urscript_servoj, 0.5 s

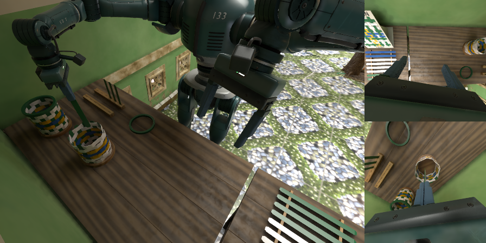R joints 98 37 -94 73 -84 93 -109, 560 -242 344, -1 0 -100, 58 81 0, 0. L joints 128 59 -107 106 -79 81 31, 487 269 476, 38 -9 -92, -25 -97 0, 90. Torso joints 505. Base. Camera 718 337 732, -56 -39 -74, -59 81 2
servoj([1.7083, 0.6490, -1.6329, 1.2730, -1.4683, 1.6268, -1.8952]) # right
rq_move(255) # right
servoj([2.2377, 1.0352, -1.8613, 1.8474, -1.3838, 1.4163, 0.5479]) # left
rq_move(47) # left
set_torso([0.505])
set_base([0.000, 0.000, 0.0000])

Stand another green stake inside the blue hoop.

servoj([1.6639, 0.3957, -1.6323, 0.9539, -1.4915, 1.6037, -2.1191]) # right
servoj([2.2374, 1.0355, -1.8609, 1.8471, -1.3828, 1.4160, 0.5472]) # left
